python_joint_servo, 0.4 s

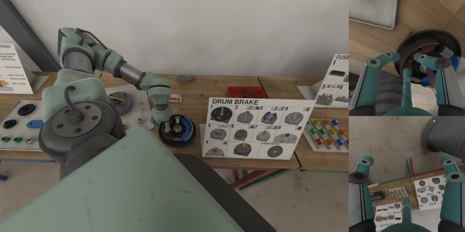R joints -10 123 25 108 -91 110 83, 362 -406 458, 0 0 -100, 0 100 0, 142, tips 0 -82 147, 71 41 147, -71 41 147. L joints 84 79 -118 135 -139 80 54, 278 361 96, 0 0 -100, 96 27 0, 36, tips 0 26 147, 23 -13 147, -23 -13 147. Torso joints 489. Base. Head 48 54. Camera 73 54 675, 39 44 -81, 74 -67 0
right.servo_j([-0.173, 2.143, 0.432, 1.888, -1.593, 1.928, 1.446])
right.gripper.move(0.142)
right.move_thumb(0.000, -0.082, 0.147)
right.move_index(0.071, 0.041, 0.147)
right.move_middle(-0.071, 0.041, 0.147)
left.servo_j([1.460, 1.386, -2.051, 2.364, -2.428, 1.401, 0.948])
left.gripper.move(0.036)
left.move_thumb(0.000, 0.026, 0.147)
left.move_index(0.023, -0.013, 0.147)
left.move_middle(-0.023, -0.013, 0.147)
torso.move(0.489)
base.move(0.000, 0.000, 0.000)
head.move(0.836, 0.942)

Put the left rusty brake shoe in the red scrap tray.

left.servo_j([1.435, 1.374, -2.056, 2.351, -2.443, 1.376, 0.967])
left.move_middle(-0.023, -0.012, 0.147)
